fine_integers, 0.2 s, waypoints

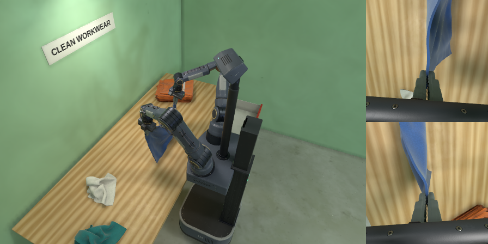R 440 -246 1073, 16 -1 -99, 99 -6 16, 3. L 464 126 1074, 17 -3 -98, -98 12 -17, 3. Base. Camera -221 1014 2184, 32 -66 -68, -91 -42 -1
44039,-24558,107283,22021,20690,1660,281,46387,12632,107391,-20051,22637,-2064,258,0,0,0

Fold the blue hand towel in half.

45898,-24205,110309,21512,21163,1768,0,46681,14116,110450,-20902,21722,-1923,0,1,-20,-1
